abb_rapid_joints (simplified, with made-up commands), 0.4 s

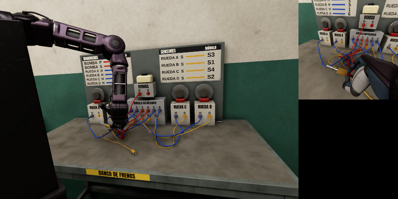R joints 116 114 131 92 -80 -76 -138, -2 -409 113, 54 28 -80, 43 -90 -2, 0, tips 14 30 89, 16 45 91, 5 38 53, -8 36 47, -18 35 43. Torso joints 937. Base. Camera -701 -34 423, 72 -66 -22, -68 -73 -7
MoveAbsJ [115.7,113.9,131.4,92.3,-80.0,-75.6,-137.8], v10, fine, tool0;
g_MoveTo 0.0;
Set_thumb [13.7,29.6,89.4];
Set_index [15.7,45.5,91.3];
Set_middle [5.2,37.8,52.8];
Set_ring [-8.1,36.2,46.7];
Set_little [-18.3,35.4,42.8];
Set_torso [936.7];
Set_base [0.0,0.0,0.0];

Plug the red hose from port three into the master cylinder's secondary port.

MoveAbsJ [113.5,112.6,133.3,94.5,-70.4,-76.8,-132.3], v80, fine, tool0;
Set_thumb [16.3,42.5,82.3];
Set_index [19.0,32.5,83.2];
Set_ring [-8.2,35.6,47.2];
Set_little [-18.0,34.6,42.9];
